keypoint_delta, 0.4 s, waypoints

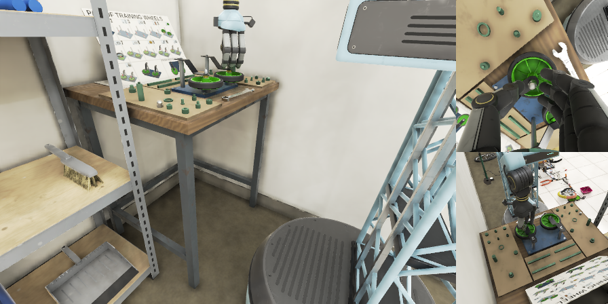R 8 108 949, 0 100 0, 33 0 -94, 28, tips 0 -26 176, 30 24 178, 0 25 178, -30 24 178. Base. Camera 1012, 2 49 87, 100 -3 0

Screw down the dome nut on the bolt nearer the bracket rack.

R500500500491500495509500504t500500500i500499500m500500500r500500500 B500500499
